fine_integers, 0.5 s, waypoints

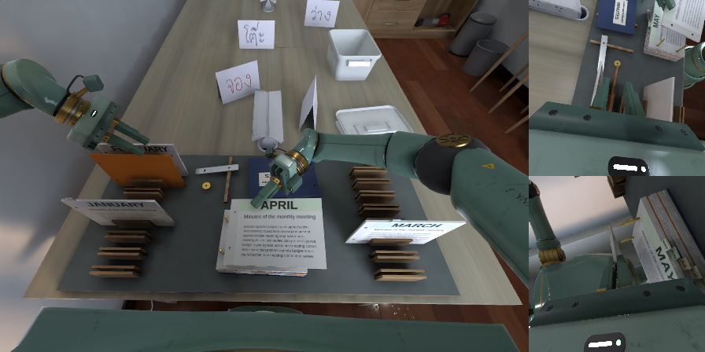R 375 26 881, -74 65 -17, 9 -15 -98, 5. L 490 314 945, 1 -64 -77, -100 -1 0, 26. Base. Head 2 56. Camera 145 2 1342, 56 2 -83, 3 -100 0
37497,2639,88113,-16486,-6927,6573,465,48984,31398,94536,18306,-18085,6683,2556,0,0,0,323,9798

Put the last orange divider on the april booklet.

37685,5189,87289,-16458,-6797,6757,0,48967,31360,90604,18289,-18139,6760,2556,-2,8,0,330,9797
